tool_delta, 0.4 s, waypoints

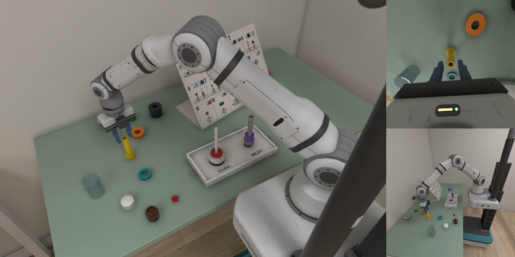R -295 721 703, 0 100 0, 78 0 62, 35. Base. Camera 1627, -5 70 71, 100 7 0

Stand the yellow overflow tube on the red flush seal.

R500501539500501500500 B500500500
